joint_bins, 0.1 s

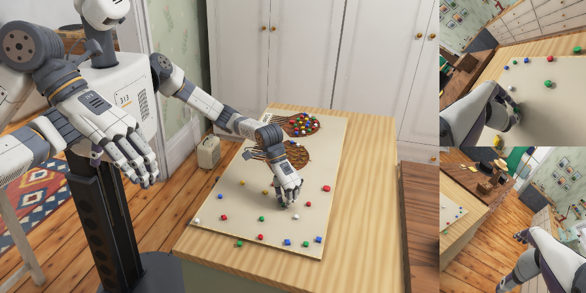R joints 121 83 -70 113 -85 103 -149, 400 -400 442, 0 0 -100, 100 0 0, 96, tips 15 -12 123, 21 106 124, 4 106 125, -13 107 122, -28 104 102. L joints 40 27 -45 97 41 -70 11, 583 83 28, 0 0 -100, -82 57 0, 5, tips 15 -32 124, 15 -60 126, 6 -44 74, -10 -40 66, -21 -39 60. Torso joints 723. Base. Camera 738 -768 759, -34 78 -52, 92 38 -4

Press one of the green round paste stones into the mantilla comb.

128 128 128 128 128 128 128 255 128 128 128 128 128 128 128 128 128 128 128 128 128 128 128 128 128 128 128 128 128 128 0 129 123 127 129 132 127 128 128 126 128 128 126 128 128 127 128 128 128 128
